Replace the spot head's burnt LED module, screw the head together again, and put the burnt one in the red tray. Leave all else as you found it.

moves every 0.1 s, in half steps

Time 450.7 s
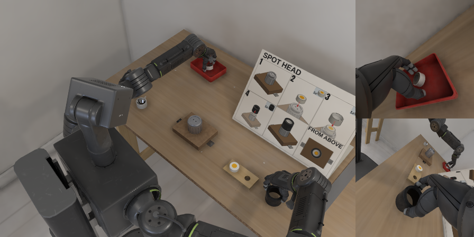C549 R573773407500600500437500578048t512508605i520570605m506568604r492536547l482535543e555717326 L526778571500600500444500417050t512492605i520430606m505429606r491466555l482467550e455737503

L492422488500502500500
L486418469500510500500
L477424448500516500500
L469440420500524500500e422522527
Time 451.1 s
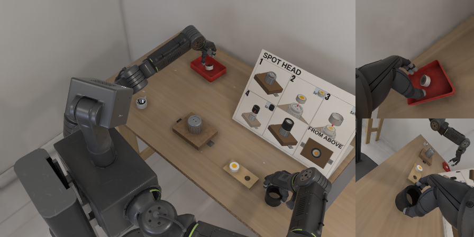C549 R573774407500600500437500578048t513508605i520570605m506568605r492536547l482535543e555717326 L524766567500600501441501420050t512492605i520430606m505429606r491466555l482467550e449737506

L462454400499530499500e405512531
L460464389497534500500e398492532
L458468384496536501500e401472530
L459472381497536503500e409458525
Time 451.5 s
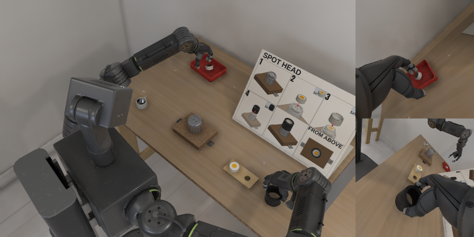C549 R573773407500600500437500578048t513508605i520570605m506568605r492536547l482535543e555717326 L519758550501600502427502431050t512492605i520430606m505429606r491466555l482467550e432737512

L459472381496536501500e415450519
L461474382496536501500e427444514
L467474382496536501500e440442511
L480480381496534501500e463452506
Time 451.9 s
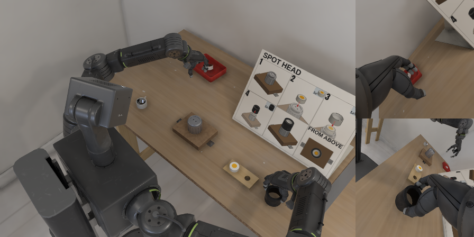C549 R573773407500600500437500578048t513508605i520570605m506568605r492536547l482535543e555717326 L513754534501600502416502445050t512492605i520430606m505429606r491466555l482467550e419728514

L493488378496534501500
L506494377496534501500e504478502
Rt500523496 L513498376496536501500e517480501
L518498376497536500500
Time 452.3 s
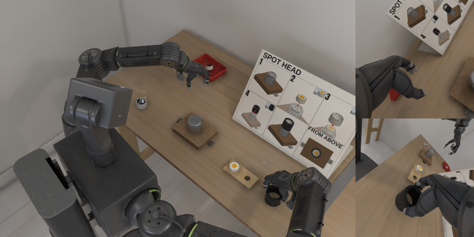C549 R573773407500600500437500578048t513508605i520570605m506568605r492536547l482535543e555717326 L512752511500600501406501465050t512492605i520430606m505429606r491466555l482467550e417724515

L518498376497536500500
L521500377499534501500
L520500378499534501500e551490497
L523500378499534501500e554480497
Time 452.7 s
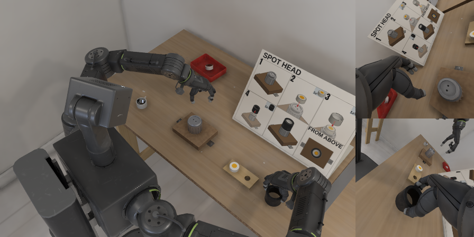C549 R573773407500600500437500578048t512508605i520570605m506569605r492536547l482535543e555717326 L516753491500600501401500484050t512492605i520430606m505429606r491466555l482467550e424723515

L523502378499534499500
L528508384499532499500
L536514387499528499500
L547520394497522500500e593506476
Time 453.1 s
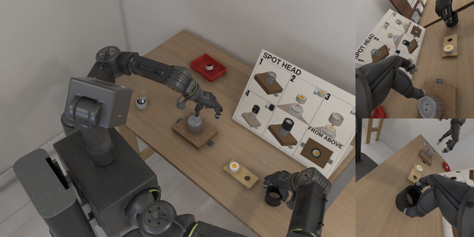C549 R573773407500600500437500578048t512508605i520570605m506569605r492536547l482535543e555717326 L520753474500600501400500500050t512492605i520430606m505429606r491466555l482467550e435722513

Re503502506 L555526397499518501500
L560528399500518500500
Rt503522496i498490499 L561528397499516499500
L559534401499516499500
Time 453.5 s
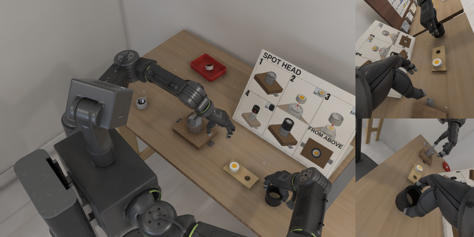C549 R573774407500600500437500578048t512508604i520570605m506569605r492536547l482535543e555717326 L531758454499600500401499513050t512492605i520430606m505429606r491466555l482467550e452722507

L558540408499514499500
L547550423500510497500
L536556441500506497500
Rt500522497 L524554460
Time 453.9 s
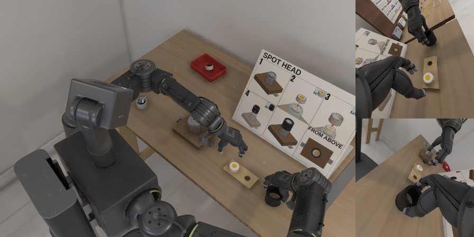C549 R573774407500600500437500578048t514508604i519570605m506569605r492536547l482535543e555717326 L539765442499600500402499519050t512492605i520430606m505429606r491466555l482467550e464727499

L514544477
L506526489
L502512496
hold
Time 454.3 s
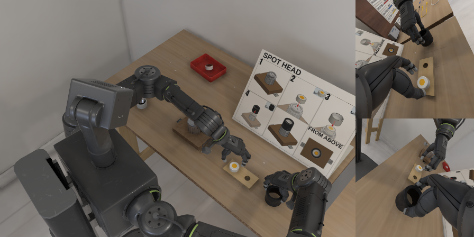C549 R573773407500600500437500578048t513508604i519570605m506569605r492536547l482535543e555717326 L542772437500600500402500520050t512492605i520430606m505429606r491466555l482467550e466731497

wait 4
L497498503
hold
hold
hold
L497502503
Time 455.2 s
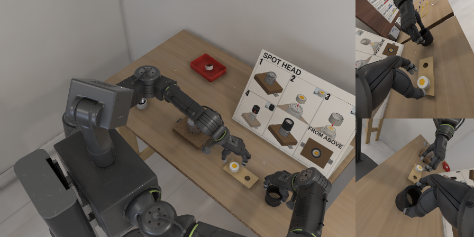C549 R573773407500600500437500578048t513508605i519570605m506569605r492536547l482535543e555717326 L542772438500600500402500520050t512492605i520430606m505429606r491466555l482467550e466731497

L498508504
L501514504
L504518504
Rt500523496i500490499 L503522503
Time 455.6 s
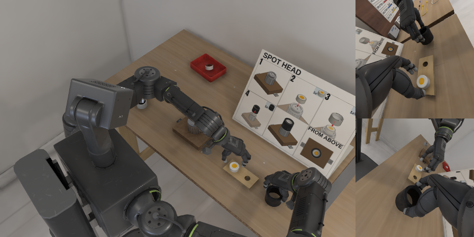C549 R573773407500600500437500578048t513508605i519570605m506569605r492536547l482535543e555717326 L542774438500600500402500520050t512492605i520430606m505429606r491466555l482467550e466732497

L501524501
L500524503
L500522503
L499516501
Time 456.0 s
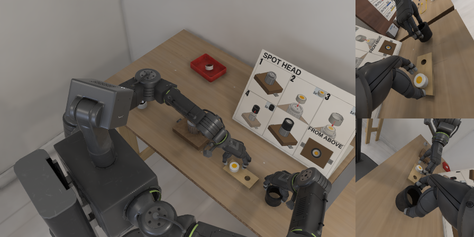C549 R573773407500600500437500578048t512508604i520570605m506569605r492536547l482535543e555717326 L543778439500600500402500520050t512492605i520430606m505429606r491466555l482467550e466734497

L497512500
L497506500
hold
hold
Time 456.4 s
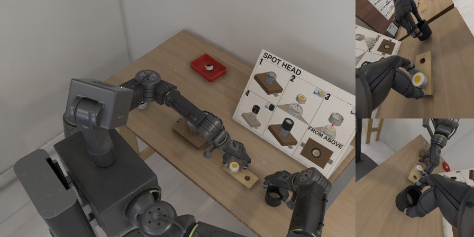C549 R573773407500600500437500578048t512508604i520570605m506569605r492536547l482535543e555717326 L543780439500600500402500520050t512492605i520430606m505429606r491466555l482467550e466735496

hold
L497500497
L496500496
Rt503522497
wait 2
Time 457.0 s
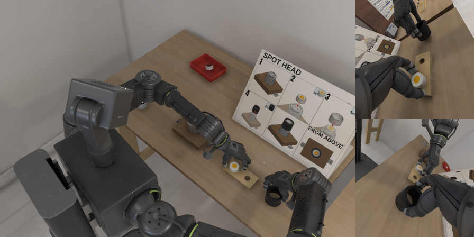C549 R573774407500600500437500578048t512508604i520570605m506569605r492536547l482535543e555717326 L543780438500600500402500520050t512492605i520430606m505429606r491466555l482467550e466736496

hold
Lt500496500i500504500m500505500
hold
Lt500496500i500504500m500505500
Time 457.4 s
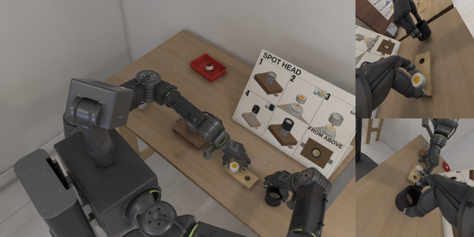C549 R573773407500600500437500578048t513508605i520570605m506569605r492536547l482535543e555717326 L543780438500600500402500520045t512490605i520432606m505433606r491466555l482467550e466736496

Lt500496500i500505500m500505500
Lt500496500i500505500m500505500
Lt500496500i500506500m500506500
Lt500496500i500506500m501506500
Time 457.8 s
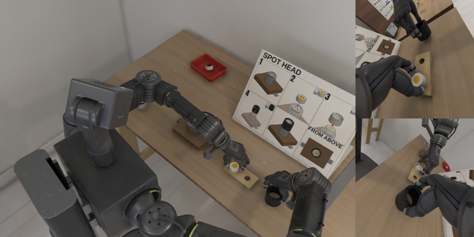C549 R573773407500600500437500578048t513508605i520570605m506569605r492536547l482535543e555717326 L543780438500600500402500520035t512485605i520438606m505438606r491466555l482467550e466736496

Lt500495500i500506500m501506500
Lt500495500i500504500m500506500
Lt500496499i500503499m500502499
Lt501488497i499505498m499504497r500500499l501500498
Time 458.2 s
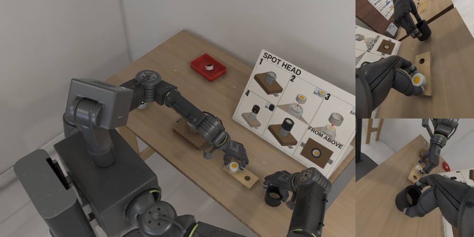C549 R573773407500600500437500578048t513508605i520570605m506569605r492536547l482535543e555717326 L543780438500600500402500520030t512485605i520441606m505442606r491466555l482467550e466736496

Lt502481495i499508497m500507496r500500497
Lt502480495i499509498m500508497
Li499510498l500500498
Lm500509498r500500498l500500498
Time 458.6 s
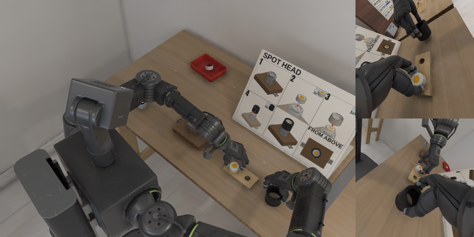C549 R573773407500600500437500578048t513508605i520570605m506569605r492536547l482535543e555717326 L543780438500600500402500520028t513482604i520441605m506442605r491466553l482467548e466736496

Lt501482496m499509497r500500498
Lr500500498l501500498
hold
L497498500r500499498l500499498
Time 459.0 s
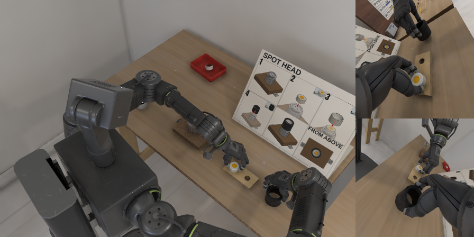C549 R573773407500600500437500578048t513508605i520570605m506569605r492536547l482535543e555717326 L543780438500600500402500520028t512483604i520442605m505443605r491466551l482467546e466736496

L497494500
L497490500
L497482500r500499498l500499498
L497476500
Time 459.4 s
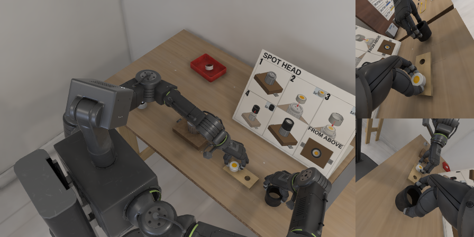C549 R573774407500600500437500578048t513508605i520570605m506569605r492536547l482535543e555717326 L543779438500600500402500520028t512483604i520442605m505443605r492465549l482466544e466735496

L497470500
L496464501e503476503
L496452501
L494438503
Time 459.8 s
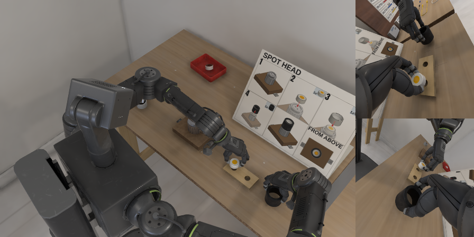C549 R573773407500600500437500578048t513508605i520570605m506569605r492536547l482535543e555717326 L543773438500600500402500520028t512483604i520442605m505443605r492465547l482465543e466732497

L496424501
L494416500
L494412500e504442502
Re501494504 L494412500e501424501
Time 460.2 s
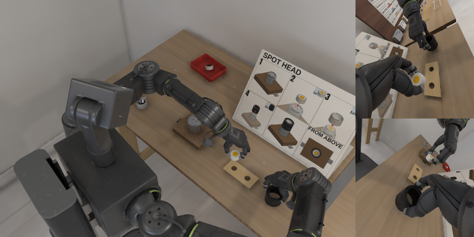C549 R573774407500600500437500578048t513508605i520570605m506569605r492536547l482535543e555717326 L542760438500600500402500520028t512483604i520442605m505443605r492465547l482465543e467724497

L494418503
L494428503
L494444503e497456500
Re501508501 L496460501
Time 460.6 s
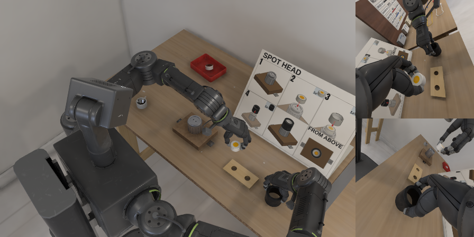C549 R573773407500600500437500578048t513508605i520570605m506569605r492536547l482535543e555716326 L542749439500600500402500520028t512483604i520442605m505443605r492465547l482465543e467714497

L496476501e497474500
hold
hold
hold
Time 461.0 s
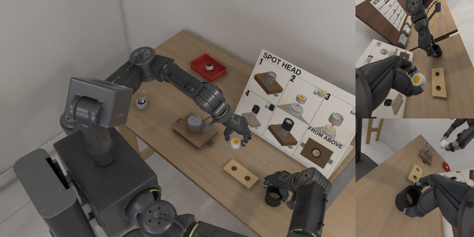C549 R573774407500600500437500578048t513508605i520570605m506569605r492536547l482535543e555717326 L542745439500600500402500520028t512483604i520442605m505443605r492465547l482465543e466711497

hold
L491500511
Rt501523496i498490499 L482502522
L468504536
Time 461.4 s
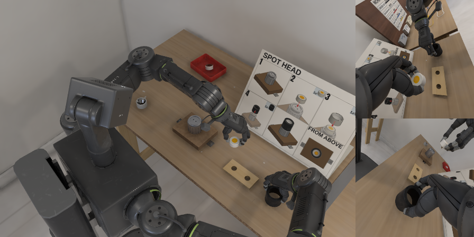C549 R573774407500600500437500578048t513508604i520570605m506569605r492536547l482535543e555717326 L541745440500600500402500520028t512483604i520442605m505443605r492465547l482465543e465711499

L458504549
L450504561
L447504566
L444506569
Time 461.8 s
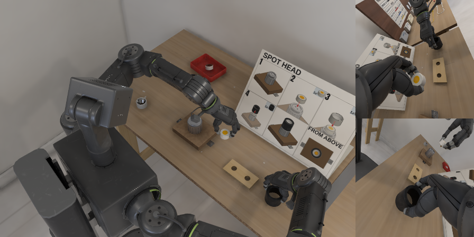C549 R573773407500600500437500578048t513508604i519570605m506569605r492536547l482535543e555717326 L533746451501600500402501520028t512483604i520442605m505443605r492465547l482465543e456713505

L442508570e424508535
L442508570
L443508572
L442506570
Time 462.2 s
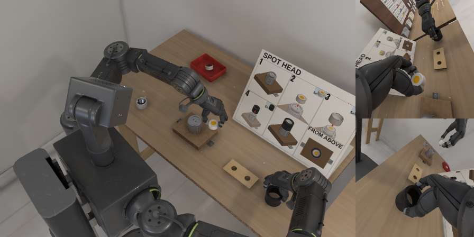C549 R573773407500600500437500578048t513508604i519570605m506569605r492536547l482535543e555717326 L524748463501600500402501520028t512483604i520442605m505443605r492465547l482465543e442715511

L442508570
L442508570
L445508571
L447516566
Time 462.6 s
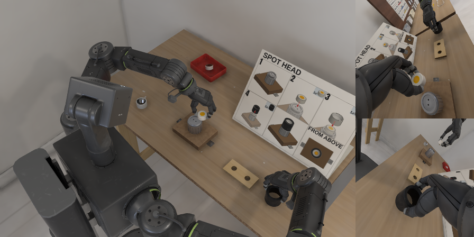C549 R573773407500600500437500578048t513508604i519570605m506569605r492536547l482535543e555717326 L515749474501600500402501520028t512483604i520442605m505443605r492465547l482465543e428717514

L451528560
L464542543i498511497r500499499
L477550528
L488546513
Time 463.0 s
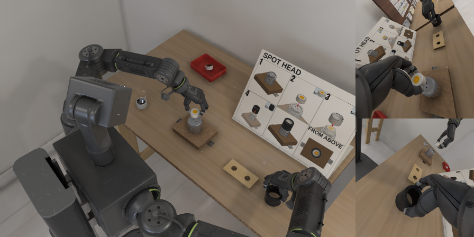C549 R573773407500600500437500578048t513508604i519570605m506569605r492536547l482535543e555717326 L509756482500600500402500520028t512483604i520442605m504443605r492464547l482465543e418720515

L494536505
L497522503
L497510500
hold
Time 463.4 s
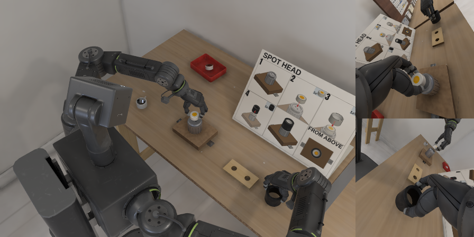C549 R573773407500600500437500578048t513508604i519570605m506569605r492536547l482535543e555717326 L509760482500600500402500520028t512483604i520442605m504443605r492464547l482465543e417722515

Rt500522497
hold
hold
Lm501507498
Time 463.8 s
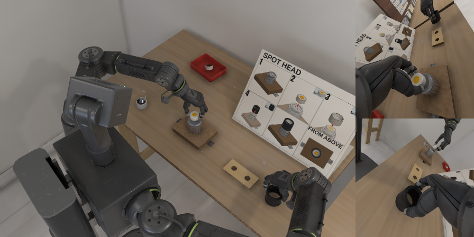C549 R573773407500600500437500578048t512508605i519570605m506569605r492536547l482535543e555717326 L509760482500600500402500520028t512483604i520442605m504443605r492464547l482465543e417722515

hold
L500498497
hold
hold
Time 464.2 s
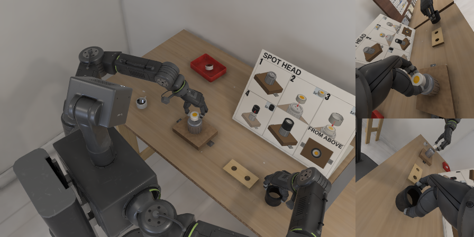C549 R573773407500600500437500578048t512508605i519570605m506569605r492536547l482535543e555717326 L509760482500600500402500520028t512483604i520442605m505442605r492464547l482465543e417722515

hold
hold
L497500500e503494500
L497502500
L497504500
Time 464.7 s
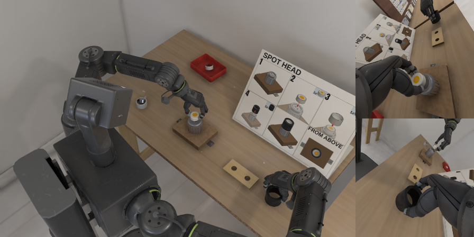C549 R573773407500600500437500578048t512508605i519570605m506569605r492536547l482535543e555718326 L509761482500600500402500520028t512483604i520442605m505442605r492464547l482465543e417722515

L499506499
L499506499
L499506499
L497506500
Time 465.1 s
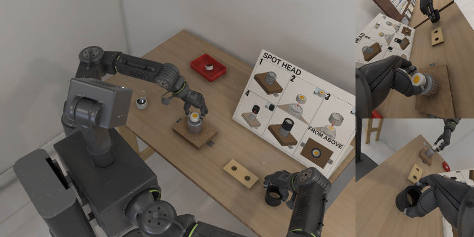C549 R573773407500600500437500578048t512508605i519570605m506569605r492536547l482535543e555718326 L509762482500600500402500520028t512483604i520442605m505442605r492464547l482465542e417722515

L497506500
L497506500
Rt502523496 L499506499
L500506500
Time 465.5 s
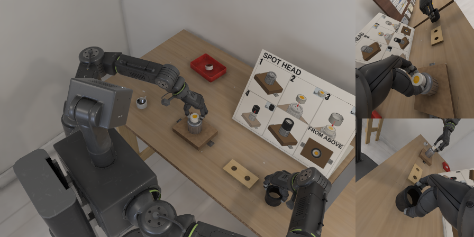C549 R573773407500600500437500578048t512508604i519570605m506569605r492536547l482535543e555718326 L509763482500600500402500520028t512483604i520442605m505442605r492464547l482465542e417723515

L500506500
L499508501
L497508500
L497498500
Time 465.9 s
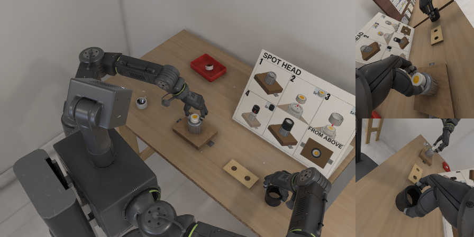C549 R573773407500600500437500578048t512508604i519570605m506569605r492536547l482535543e555718326 L509764482500600500402500520028t512483604i520442605m506443605r492464547l482465542e417723515

hold
hold
hold
hold
hold
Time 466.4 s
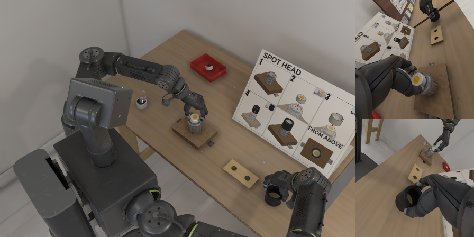C549 R573773407500600500437500578048t512508604i519570605m506569605r492536547l482535543e555718326 L509763482500600500402500520028t513483604i520442605m506443605r492464547l482465542e417723515

Lt502479495m500509497
L499500499t502478494i498512497
L499502499m500510496
Lt502477493
L497504500
Lm499509497
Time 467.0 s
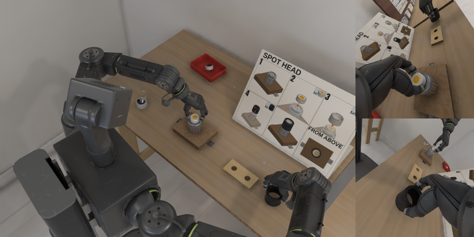C549 R573773407500600500437500578048t512508604i519570605m506569605r492536547l482535543e555718326 L509764482500600500402500520028t513483604i519442605m506443605r492464547l482465543e417723515

L497506500
hold
L499508501
hold
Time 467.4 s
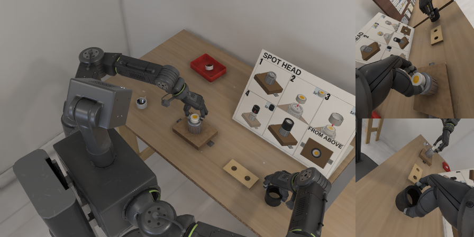C549 R573773407500600500437500578048t512508604i519570605m506569605r492536547l482535543e555718326 L509764482500600500402500520028t512482604i519442605m505443605r492464547l482465542e417723515

L497510500
hold
L497510500
L500510500
